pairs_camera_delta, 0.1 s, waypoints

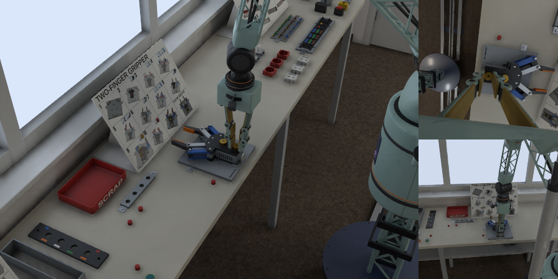R 92 9 1867, 0 76 64, -89 -30 35, 23. Base. Camera 2105, 0 -76 -65

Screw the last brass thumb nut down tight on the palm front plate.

position x=+0 y=+0 z=+0 rotation rx=-0.1 ry=+29.0 rz=+24.6 grip=-11 | base forward=+0 left=+0 turn_left=+0.0
